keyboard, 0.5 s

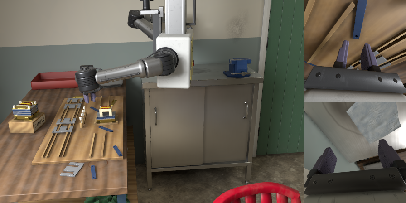R 176 420 2413, 0 100 0, -16 0 -99, 94. L -383 644 1800, 0 100 0, -78 0 -62, 30. Base. Camera 703, -1 35 94, 100 2 0

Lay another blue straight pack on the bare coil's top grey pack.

L> f14 w1 q1
